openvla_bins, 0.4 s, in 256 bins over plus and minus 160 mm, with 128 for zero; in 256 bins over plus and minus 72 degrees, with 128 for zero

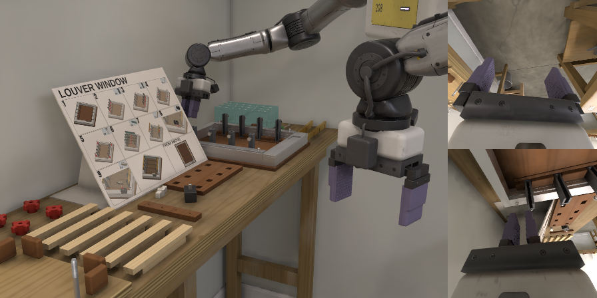R -105 -108 1541, -14 99 0, 88 13 -45, 14. L 197 68 670, 0 96 28, 66 21 -72, 94. Base. Camera 453, 0 -96 -28

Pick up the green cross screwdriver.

189 110 163 135 128 125 123 128 128 128 128 128 128 255 128 128 128
